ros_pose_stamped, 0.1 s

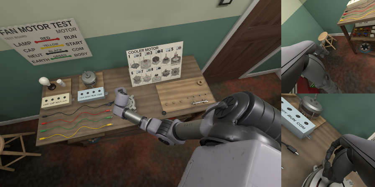R 526 -281 78, 0 1 -100, 78 -63 -1, 0, tips 16 34 108, 21 54 110, 5 45 63, -12 43 56, -28 40 51. L 265 415 198, 0 0 -100, -99 -14 0, 96, tips 15 12 123, 26 -105 124, 5 -106 125, -16 -106 122, -40 -102 103. Base. Head -57 65. Camera 193 -51 953, 23 -35 -91, -84 -54 0
right_pose: {position: {x: 0.5260, y: -0.2811, z: 0.0782}, orientation: {x: -0.903, y: -0.429, z: -0.003, w: 0.006}}
right_gripper: {position: 0.0000}
right_thumb: {thumb_x: 0.0163, thumb_y: 0.0344, thumb_z: 0.1084}
right_index: {index_x: 0.0214, index_y: 0.0536, index_z: 0.1100}
right_middle: {middle_x: 0.0050, middle_y: 0.0445, middle_z: 0.0631}
right_ring: {ring_x: -0.0118, ring_y: 0.0431, ring_z: 0.0560}
right_little: {little_x: -0.0278, little_y: 0.0404, little_z: 0.0508}
left_pose: {position: {x: 0.2652, y: 0.4151, z: 0.1978}, orientation: {x: 0.755, y: -0.656, z: -0.002, w: 0.000}}
left_gripper: {position: 0.0960}
left_thumb: {thumb_x: 0.0150, thumb_y: 0.0120, thumb_z: 0.1231}
left_index: {index_x: 0.0259, index_y: -0.1055, index_z: 0.1244}
left_middle: {middle_x: 0.0050, middle_y: -0.1062, middle_z: 0.1253}
left_ring: {ring_x: -0.0161, ring_y: -0.1063, ring_z: 0.1217}
left_little: {little_x: -0.0397, little_y: -0.1020, little_z: 0.1032}
base: {forward: 0.0000, left: 0.0000, turn_left: 0.000}
head: {pan: -0.995, tilt: 1.134}

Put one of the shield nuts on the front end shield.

right_pose: {position: {x: 0.5241, y: -0.2838, z: 0.0777}, orientation: {x: -0.970, y: -0.241, z: 0.000, w: 0.001}}
right_thumb: {thumb_x: 0.0170, thumb_y: 0.0418, thumb_z: 0.1052}
right_index: {index_x: 0.0214, index_y: 0.0480, index_z: 0.1066}
right_middle: {middle_x: 0.0050, middle_y: 0.0445, middle_z: 0.0636}
right_ring: {ring_x: -0.0116, ring_y: 0.0428, ring_z: 0.0564}
right_little: {little_x: -0.0275, little_y: 0.0403, little_z: 0.0512}
left_pose: {position: {x: 0.2654, y: 0.4142, z: 0.1975}, orientation: {x: 0.755, y: -0.656, z: -0.001, w: 0.001}}
left_thumb: {thumb_x: 0.0150, thumb_y: 0.0119, thumb_z: 0.1231}
left_index: {index_x: 0.0259, index_y: -0.1054, index_z: 0.1244}
base: {forward: 0.0001, left: 0.0002, turn_left: 0.000}
